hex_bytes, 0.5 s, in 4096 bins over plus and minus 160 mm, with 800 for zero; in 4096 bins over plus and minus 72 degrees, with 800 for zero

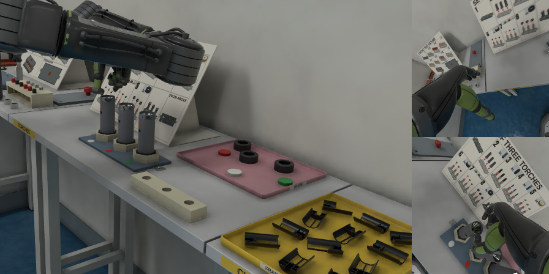R -233 293 1221, -1 100 -2, 46 2 89, 26, tips 16 18 107, 16 75 108, 6 43 71, -10 41 61, -21 39 55. L -550 240 1318, 1 100 0, -46 0 -89, 96, tips 15 12 123, 21 -106 124, 4 -106 125, -13 -107 122, -28 -104 102. Base. Camera 422, 2 31 95, 100 -7 0

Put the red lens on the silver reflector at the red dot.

5AA8465E58007FC7A7B998008008008008008008008018108017FB81E7FB7FF81F800800800800800800000800800800800800800800800800800800800800800800800800800
